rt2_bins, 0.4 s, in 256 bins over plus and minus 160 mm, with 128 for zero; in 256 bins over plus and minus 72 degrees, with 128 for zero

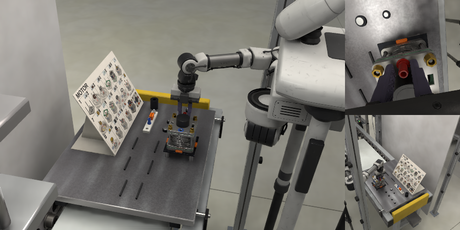R 545 -200 158, 0 1 -100, -100 -8 0, 26. Base. Camera 281 991 965, 21 -80 -56, -96 -28 3

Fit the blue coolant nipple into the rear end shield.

0 128 128 134 128 128 128 202 128 128 128
